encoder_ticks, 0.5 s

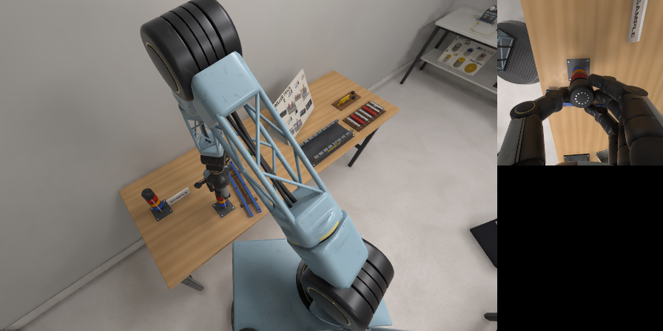R joints -44 46 -10 124 47 12 -40, 490 304 991, 2 4 -100, 87 50 4, 43, tips 0 -31 176, 30 21 176, 0 35 179, -30 20 177. Torso joints 755. Base. Camera 10 199 1894, 56 -3 -83, -6 -100 0
1552,2575,1932,3455,2584,2179,1598,43,0,-31,176,30,21,176,0,35,179,-30,20,177,755,0,0,2048

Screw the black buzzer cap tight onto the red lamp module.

1384,2616,1751,3448,2807,2268,2084,28,0,-21,173,30,21,176,0,21,176,-30,19,176,755,0,0,2048
